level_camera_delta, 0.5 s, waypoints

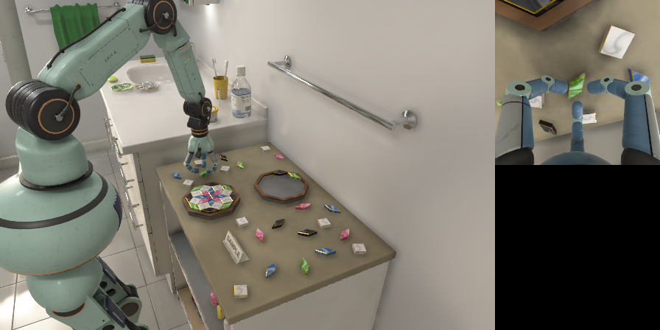R -171 713 1175, 0 100 -1, -87 1 49, 33, tips 0 -25 133, 21 12 133, -21 12 132. Base. Camera 732, 0 51 86, 100 1 0

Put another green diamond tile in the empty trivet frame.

R500516502500501500500t500500500i500500500m501500500 B500500500
